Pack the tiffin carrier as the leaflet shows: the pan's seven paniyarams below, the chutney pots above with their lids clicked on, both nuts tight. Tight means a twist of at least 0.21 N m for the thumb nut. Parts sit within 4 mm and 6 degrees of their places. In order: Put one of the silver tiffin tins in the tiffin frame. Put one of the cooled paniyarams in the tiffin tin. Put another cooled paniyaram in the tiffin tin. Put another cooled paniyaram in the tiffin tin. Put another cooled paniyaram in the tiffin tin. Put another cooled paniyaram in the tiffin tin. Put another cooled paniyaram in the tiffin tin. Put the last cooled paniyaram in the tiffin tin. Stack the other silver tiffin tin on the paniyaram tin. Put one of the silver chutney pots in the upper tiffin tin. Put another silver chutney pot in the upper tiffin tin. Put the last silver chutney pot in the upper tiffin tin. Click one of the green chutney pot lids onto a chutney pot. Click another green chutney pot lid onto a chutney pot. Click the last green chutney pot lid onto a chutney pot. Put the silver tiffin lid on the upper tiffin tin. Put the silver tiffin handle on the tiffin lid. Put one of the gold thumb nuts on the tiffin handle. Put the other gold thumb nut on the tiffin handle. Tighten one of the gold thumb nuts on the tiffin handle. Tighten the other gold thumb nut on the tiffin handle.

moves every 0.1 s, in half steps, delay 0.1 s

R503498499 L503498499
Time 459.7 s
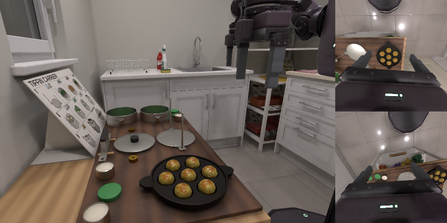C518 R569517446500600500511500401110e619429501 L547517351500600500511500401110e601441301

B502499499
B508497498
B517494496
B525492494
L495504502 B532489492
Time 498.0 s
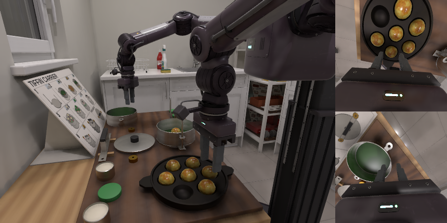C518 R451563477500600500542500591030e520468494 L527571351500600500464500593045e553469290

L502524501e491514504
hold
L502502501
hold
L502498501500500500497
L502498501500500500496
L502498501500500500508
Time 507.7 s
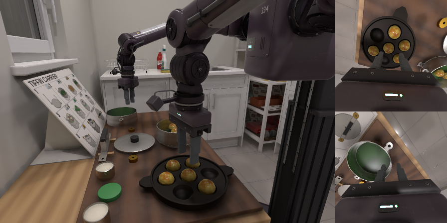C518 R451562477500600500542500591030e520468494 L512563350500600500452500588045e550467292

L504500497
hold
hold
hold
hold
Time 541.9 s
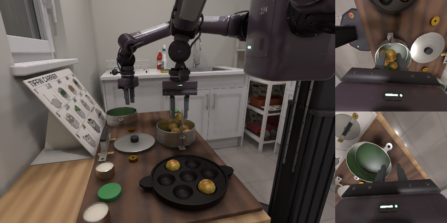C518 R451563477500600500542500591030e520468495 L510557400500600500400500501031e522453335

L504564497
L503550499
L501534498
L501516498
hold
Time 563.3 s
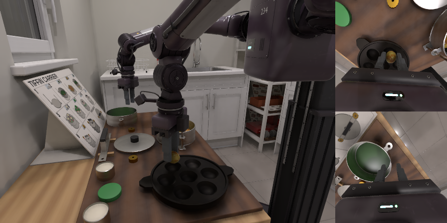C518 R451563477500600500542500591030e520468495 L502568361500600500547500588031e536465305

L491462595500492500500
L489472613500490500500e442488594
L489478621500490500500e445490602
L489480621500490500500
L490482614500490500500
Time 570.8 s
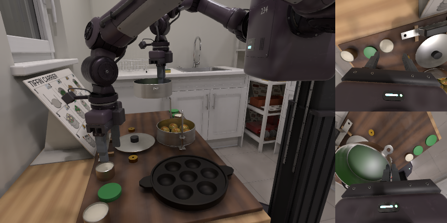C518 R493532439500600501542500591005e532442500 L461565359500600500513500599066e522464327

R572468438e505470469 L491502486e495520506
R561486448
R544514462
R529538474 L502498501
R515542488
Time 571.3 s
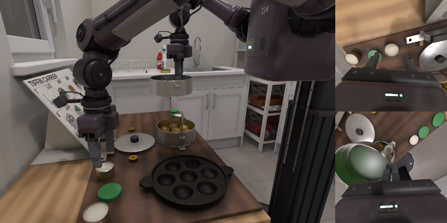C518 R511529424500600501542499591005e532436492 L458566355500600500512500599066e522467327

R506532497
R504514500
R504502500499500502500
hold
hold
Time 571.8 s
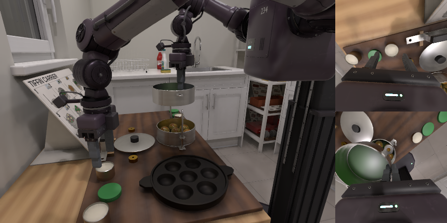C518 R512535422500600500542499591005e529439491 L458566355500600500512500599066e522467327

hold
hold
R501498503 L503498504
R500498504
L504498502
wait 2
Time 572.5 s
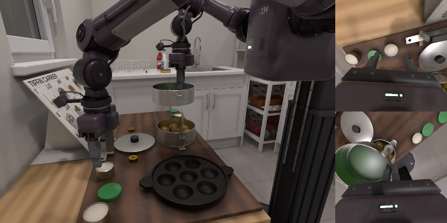C518 R512535423500600500542499591005e529439491 L458566355500600500512500599066e522467327

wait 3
R511504514497498501500 L501512503
R517512529 L499528502
R516526526 L501540503
R509540514e491516504 L501542503500500500500
R504544505 L500536500
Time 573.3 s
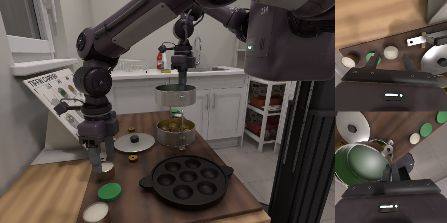C518 R514538427500600500542500591005e530441495 L458572356500600500512500599066e521471328

R502540501 L501524498
R503532499 L503510499
R503524499
R502520501
R504520502
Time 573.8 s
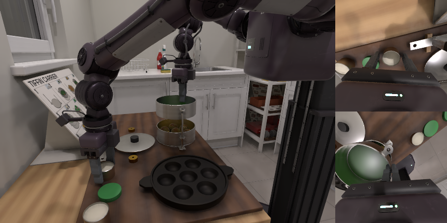C518 R514548427500600500541500591005e526446493 L457578356500600500512500599066e520474330

R502512501
hold
hold
hold
hold
R502514501
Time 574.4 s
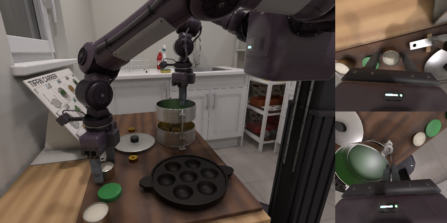C518 R514551428500600500541500591005e525447493 L457578356500600500512500599066e520474330

R502530501
R502534501
R502530501
R502518501
R503510499499498502516 L504498500500500500478
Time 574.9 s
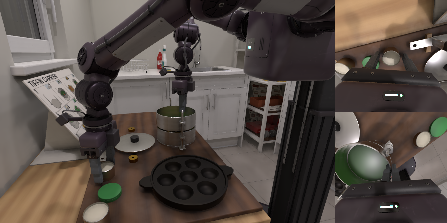C518 R514559428500600500541500591005e523452492 L457578356500600500512500599066e520474330

hold
R503500499498500499500
L502498501
hold
hold
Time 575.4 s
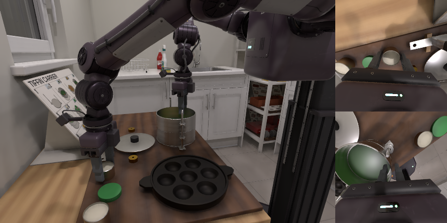C518 R514560427501600499541501591021e523453491 L457578356500600500512500599048e520474330

R504496502e502492496 L504496502
R504480502 L504480502
R502462501 L505460503500500500496
R502456501 L511438510500498500500
R502460505 L520422522500496500500
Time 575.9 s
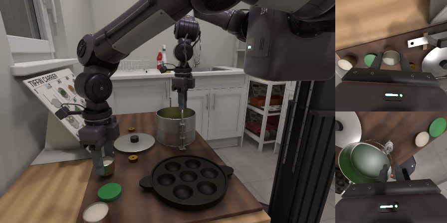C518 R514555427500600499541501591021e524450492 L458572356500600500512500599047e520472329

R502466519500504500500 L534420543500494500500
R500472538500510500540 L551430562500492500500
R498486569500520500540 L562448580498488499500
R496500595502526501540e540506575 L568462587498486499500
R495520605502528501540e545516575 L569470592501488498500e495472527
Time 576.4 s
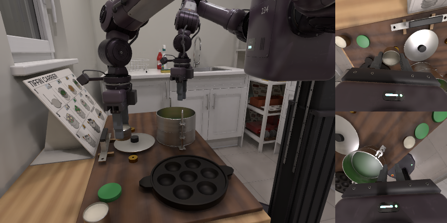C518 R514548439500600499551501586021e530446502 L470554372500600500503500600047e523462325

R497540597500526500540e538530567 L570472590501488498500e498468535
R499560572501518498532e518550548 L571472589500486500500e493472539
R499570542503510499500e498560526 L572472587500486500500e492472546
R499560520502506501500 L568476582501488498500e494478546
R502542505e490534502 L562480575501488498500e495480549
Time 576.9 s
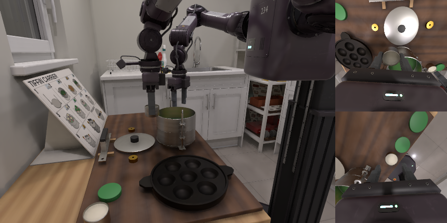C518 R512561458501600500565500576061e538457518 L487547394500600499492501600047e522454334

R503520499e491522500 L551492558500490500500e497482546
L537508542502494501500e495494536
L520520522
L508526506
L503528499
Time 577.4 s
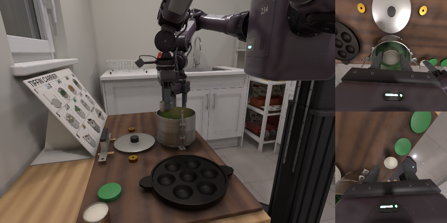C518 R512566459500600500566500576067e537461519 L498548409500600500485500599047e521451343

L502528496500498500500
L501516498
L503504499500500500500
hold
hold
hold
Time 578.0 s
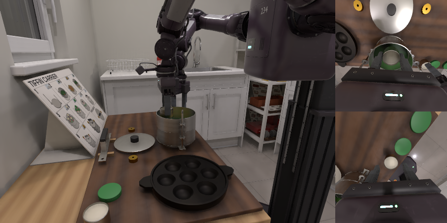C518 R512566459500600500565500576067e537461519 L498553409500600500484500599047e520454344

hold
R502498496 L502498496
L500498496
hold
L502498496
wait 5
R504512497e493518496 L503516499
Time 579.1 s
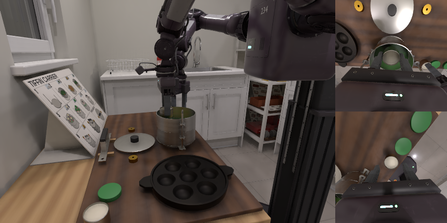C518 R512566459500600500565500576067e537461519 L498553409500600500484500599047e520454344

R504528497e491534500 L502532501
R501540498e488536496 L500538500
R500542500 L501532498
R503534499 L503520499
R504522497 L503510499
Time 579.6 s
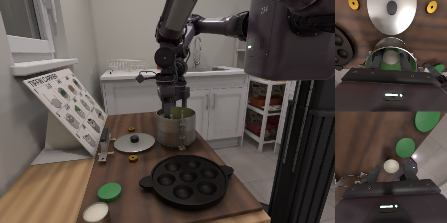C518 R512574459500600500565500576067e535468518 L498561409500600500484500599047e518458345

hold
R503502499
hold
R500498500500500500477 L504504497498500499515
L504504497500500500509
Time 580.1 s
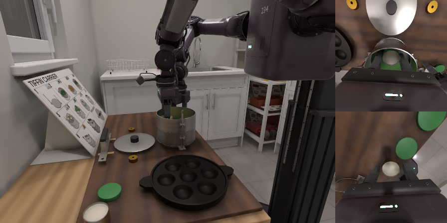C518 R513578458500600500565500576067e534470518 L498561409500600500484500599047e518459346

R501498498
hold
hold
hold
R503498499502500501496
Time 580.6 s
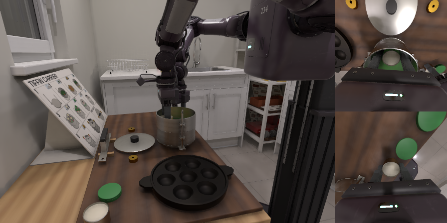C518 R512578459500600500565500576047e534470518 L498562409500600500484500599056e518459345

hold
R501498498500500500500
hold
hold
R504488497 L501480498
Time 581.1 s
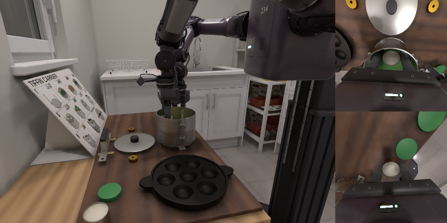C518 R512578459500600500565500576047e534470518 L498562409500600500484500599056e518459345

R504472497 L501462498
R503450495500504500500 L503454499500500500500
R505432487500510500500 L504454497
R509418469500524500500e499460488 L500458491
R514410447501540498500 L497466480500500500511
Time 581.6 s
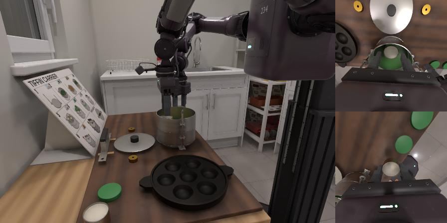C518 R513565457500600499570500571047e536465519 L498552409500600500484500599056e520454344

R521420421501558498500e469458448 L487480455
R523436404500572500500e460450425 L476494429
R518448401500576500500e462448417 L469506407
R507454409501572498500e469456421 L465512394
R493464431499558497500e478476439 L462514390
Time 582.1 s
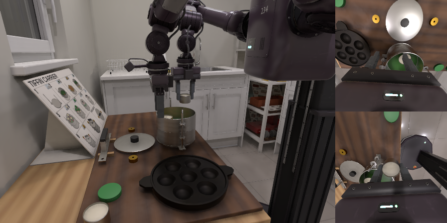C518 R517547434500600500598500519047e529452504 L492550392500600500484500599067e523452332

R482476452498542499500e485492459 L462514390
R476486467499530502500 L463514393e525504452
R478492473500526500500 L464514391498502499500e522506457
R479510476500522500500 L462512390e517522459
R482530479499518502500 L462514390e517530459
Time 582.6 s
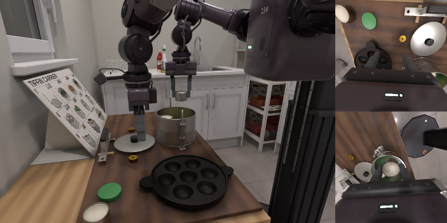C518 R512542422501600500599499484047e525448492 L481554361501600500485500599067e531453316

R490536488499512502500 L462516390499500502500e515528467
R497532496 L462514390e511528474
R502530501 L465512394
R503528504 L466512401
R503516504 L471520417e494528499
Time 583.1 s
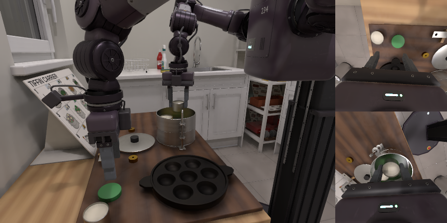C518 R510552419500600500597500477047e521453487 L470558330500600500485500599067e535460307

L479526440e490534502
L489530465
L497528487
L502516501
L501504503
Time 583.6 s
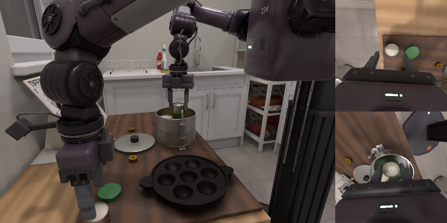C518 R510553419500600500597500477047e521455487 L466566318501600500485500599067e534467306

hold
hold
R502500501
hold
R503500504 L504496505
R503500506 L503496506
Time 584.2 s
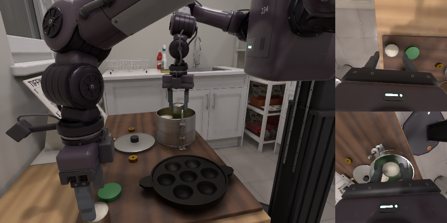C518 R510553419500600500597500477047e521455487 L466566318500600500485500599067e534467307

hold
hold
R502498501
hold
hold
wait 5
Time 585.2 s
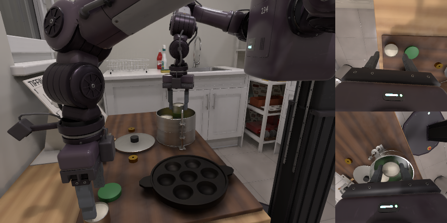C518 R510553420500600500597500477047e521455488 L466566319500600500485500599067e534467307

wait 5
R504514502 L502512501
R504530502 L499526502e489528508
R502534501 L499538502e489534508
R501530503 L500544500500500500500
R501520503 L502536501
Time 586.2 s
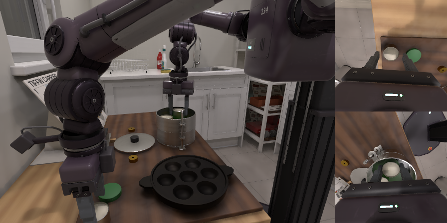C518 R510560420500600500597500477047e520458487 L465573319500600500485500599067e533471307

R502508501 L504520502
R504502502 L504508502
R504500502
hold
R502498501500500500514 L504498502500500500477
R502498501500500500508
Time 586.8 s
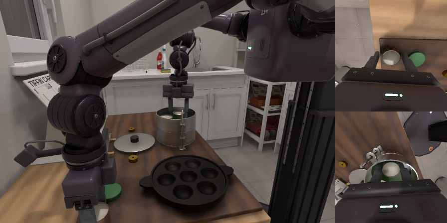C518 R510562420500600500597500477047e519460486 L465577319500600500485500599067e532474308

hold
hold
hold
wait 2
L501498503500500500496
hold
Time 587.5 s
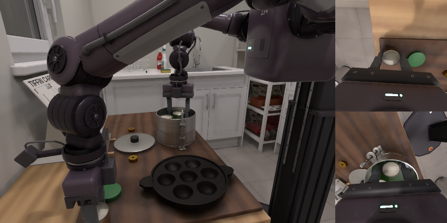C518 R510562420500600500597500477055e519460486 L465578319500600500485500599047e532474308

hold
hold
R501480503 L504478502
R501462503 L504456505
R504454502e507472504 L510430516500504500500
R504454502e508470502 L519416532500510500500
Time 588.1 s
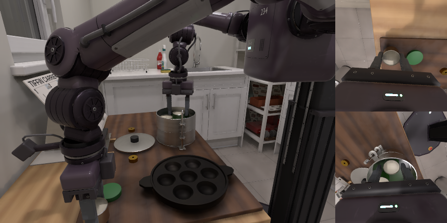C518 R510558420500600500597500477055e520458487 L465573319500600500485500599047e533472307

R503454504 L529422558500518500500
R503454508 L541440582500524500500
R502446522e519468519 L548458599500528500500
R503442538500500500517e532450530 L552472608501532498500
R504458563e539462552 L553478611498532499500
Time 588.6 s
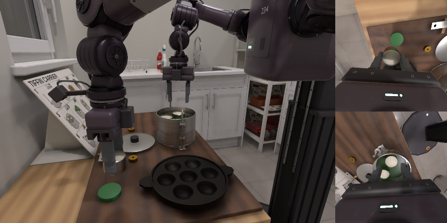C518 R510545422500600500597500477055e524450491 L474556337500600500504500600047e537463305

R504484588e541490573 L556478610500532500500
R506512607e543512583 L553478611501532498500
R505528613e548524586 L550478612501532498500e472468549
R506536615e552530583 L553480611500532500500e472466558
R506540614e556534579 L557480608500532500500e471478560
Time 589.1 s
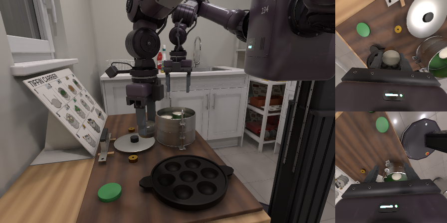C518 R510541443500600500597500477072e536447511 L486551364500600500531500595047e532457313

R507552605e550540564 L558480606500532500500e470486561
R506568589 L556480601501532498500e473488560
R504576563e517552532 L556482583503528499500e483484554
R503576538e503562520 L554486562502522501500e495468549
R503560515e495554509 L545490539500516500500e498474535
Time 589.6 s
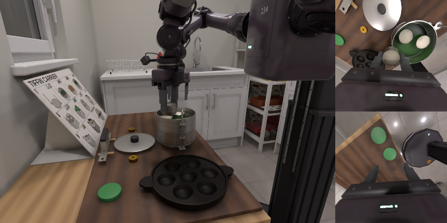C518 R511559472500600499597500477072e549459528 L503545395500600500560500580047e525451329

R503538504e491532500 L535494523501510498500e498490521
R501518498 L534504517501508498500
L534514517500510500500
L523522512
L512528506
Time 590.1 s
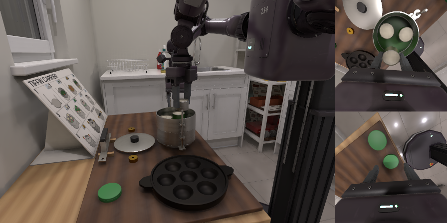C518 R511569474500600500597500477072e548467529 L513545403500600499569500572047e524448336

L504532500
L502530496
L502516496502502501500
L503504499
hold
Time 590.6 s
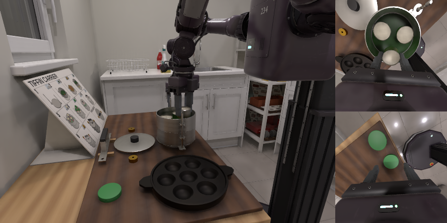C518 R511569474500600500597500477072e548467529 L514553404500600500570500572047e522452338

hold
hold
hold
R502498496 L500498496
R501498494 L501500494
hold
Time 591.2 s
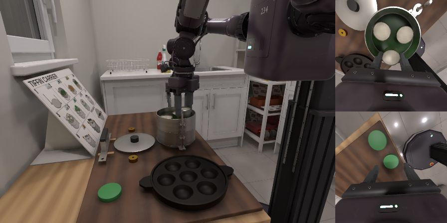C518 R511569474500600500597500477072e548467529 L514553404500600500570500571047e522452337

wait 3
R503498499
hold
hold
R503512499e493514496 L501516498
R502528501e494530499 L499532497
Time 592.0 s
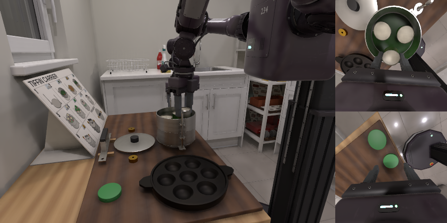C518 R511569474500600500597500477072e548467529 L514553404500600500570500571047e522452337

R502538501 L498536499
R503542499 L500530500
R504534497 L503520499
R503522499 L504510497
R501508498
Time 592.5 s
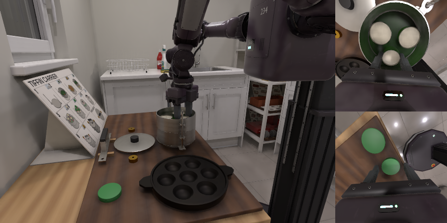C518 R511579474500600500597500477072e546473529 L513562404500600500570500571047e520457339

hold
hold
R503498499500500500476 L501500498500500500514
L501500498500500500508
L503498499
hold
